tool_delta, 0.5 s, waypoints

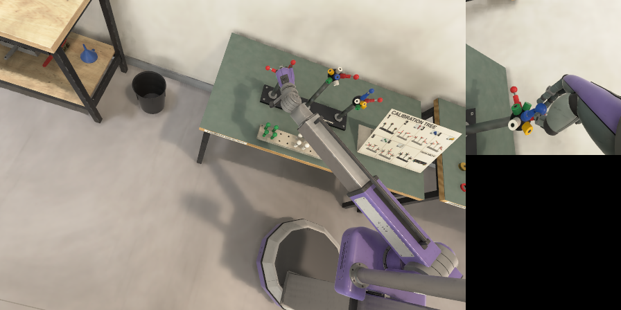R 440 954 766, 42 68 60, -46 -41 79, 16, tips 15 32 121, 24 63 123, 6 64 122, -8 29 64, -17 31 56. Base. Camera 1960, 19 92 34, 98 -20 0

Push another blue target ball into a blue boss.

R500501506500500500485t503528487i498485495m499486494r500500499l500500500
